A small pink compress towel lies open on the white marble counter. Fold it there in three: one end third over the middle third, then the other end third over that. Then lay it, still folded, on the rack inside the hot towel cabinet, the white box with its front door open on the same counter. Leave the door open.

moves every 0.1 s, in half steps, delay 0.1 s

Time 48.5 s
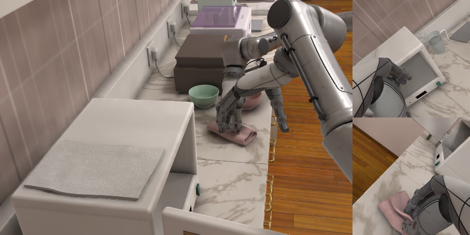C530 R536677541500600500474500404009t517538634i525564635m507563635r489563632e614626613 L534617444500600500597500477104t509510633i525388635m506387635r489387631e570597357

Rt502523491i498488495m499494497
R502498501t501515494i499492497m500495498
Rt501512495m500497499
Rt500510496i499494498
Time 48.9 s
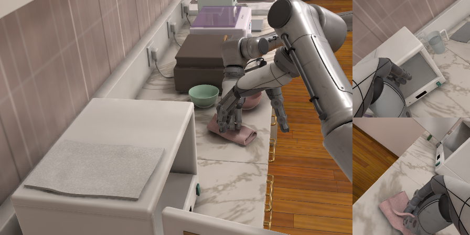C530 R537677541500600500474500403000t518545632i524561634m506561634r489559632e614626613 L534617444500600500597500477104t509510633i525388635m506387635r489387631e570597357

Rt500510496
Rt500508497i499495498m500498499
Rt500507498i499495499m500498500
Rt500506498i500496499m500499500
R503494502500498500500t500505498
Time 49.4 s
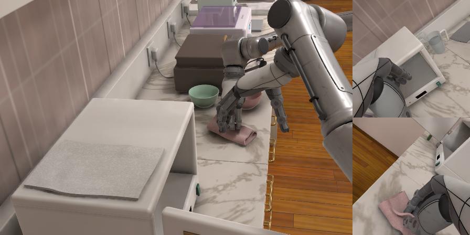C530 R536677541500600500474500403000t518545632i524562634m506561634r489559632e614626613 L534617444500600500597500477104t509510633i525388635m506387635r489387631e570597357

R503486504500494500500t500504499r500499500
R502482505500492500500t500503499i499498499
R502484513500488500500t500502500
R502490513500488500500t500501500i500498500
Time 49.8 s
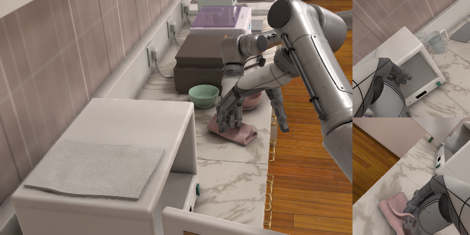C530 R537674542500600500478500403001t518544633i525561635m506561635r489558632e614625613 L534617444500600500597500477104t509510633i525388635m506387635r489387631e570597357

Ri500498500
R502498501
Rt499500500r500499500
Rt499499501i500499500m500500501
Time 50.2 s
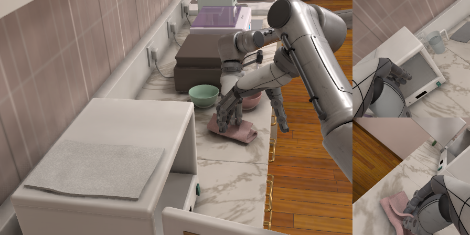C530 R536673544500600500483500401001t518544633i525561635m506561634r489558632e613624614 L534617444500600500597500477104t509510633i525388635m506387635r489387631e570597357

R504498500500508500500t499498501i500501500
R507498499500522500500i500501500
R509498500500532500500i500499500m500499500r500499500
R512498502497536501500i500499500
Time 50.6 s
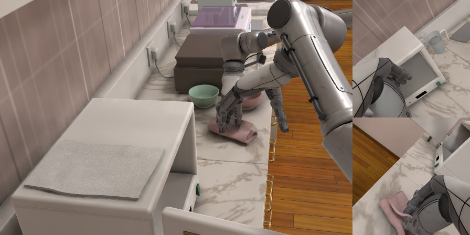C530 R537673544500600500472500404004t517542634i525562635m506561635r489557632e615624615 L534617444500600500597500477104t509510633i525388635m506387635r489387631e570597357

R513500505496538503500
R511500504495538504500
R511502504496536503500
R512504502497536501500
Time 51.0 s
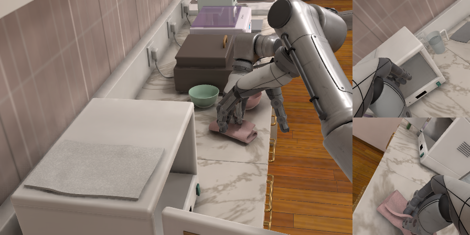C530 R539673544499600498446497416003t517542634i525561635m506561635r489556632e622626618 L534617444500600500597500477104t509510633i525388635m506387635r489387631e570597357

R511504501499536502500
R508508502502536501500
R506512501504530497500
R503516499504520497500
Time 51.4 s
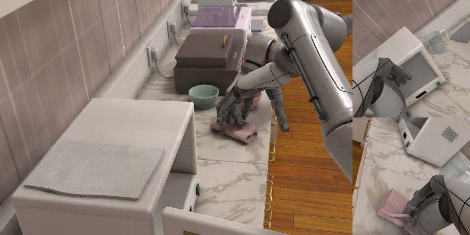C530 R541675545498600498426498433003t517542634i525561635m506561635r489556632e628632619 L534617444500600500597500477104t509510633i525388635m506387635r489387631e570597357

R501514498504510497500
hold
hold
hold
